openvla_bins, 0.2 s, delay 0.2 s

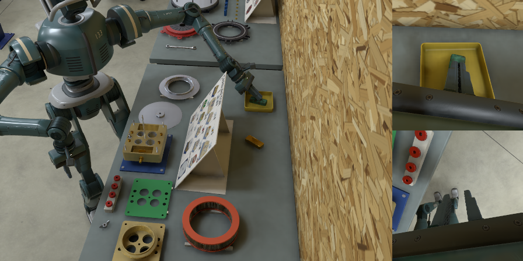R -431 146 1412, 1 73 69, -79 42 -44, 26. L 291 -156 1856, 72 66 22, -38 64 -67, 2. Base. Camera 2019, -1 -73 -68

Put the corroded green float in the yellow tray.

128 128 128 128 128 128 60 128 128 128 128 128 128 65 128 128 128
